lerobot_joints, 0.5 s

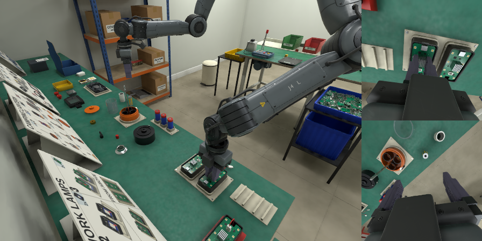R joints 18 -2 -9 78 8 -96 2, 530 -182 210, 0 0 -100, 0 -100 0, 94. L joints -17 40 -10 85 -51 -44 99, 257 413 49, 0 0 -100, 56 -83 0, 17. Torso joints 683. Base. Camera 440 815 575, -15 -81 -57, -98 18 0
{"right_j1.pos": 17.5, "right_j2.pos": -2.0, "right_j3.pos": -9.0, "right_j4.pos": 78.3, "right_j5.pos": 7.7, "right_j6.pos": -96.0, "right_j7.pos": 1.5, "right_grip.pos": 100, "left_j1.pos": -17.0, "left_j2.pos": 40.3, "left_j3.pos": -9.8, "left_j4.pos": 84.7, "left_j5.pos": -50.7, "left_j6.pos": -43.6, "left_j7.pos": 99.1, "left_grip.pos": 18, "t1.pos": 682.8, "forward.pos": 0.0, "left.pos": 0.0, "turn_left.pos": 0.0}

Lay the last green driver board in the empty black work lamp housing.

{"right_j1.pos": 17.5, "right_j2.pos": -2.0, "right_j3.pos": -9.0, "right_j4.pos": 78.4, "right_j5.pos": 7.7, "right_j6.pos": -96.0, "right_j7.pos": 1.5, "right_grip.pos": 100, "left_j1.pos": -16.9, "left_j2.pos": 40.1, "left_j3.pos": -10.3, "left_j4.pos": 84.5, "left_j5.pos": -49.7, "left_j6.pos": -44.0, "left_j7.pos": 98.7, "left_grip.pos": 34, "t1.pos": 682.9, "forward.pos": 0.0, "left.pos": 0.0, "turn_left.pos": 0.0}
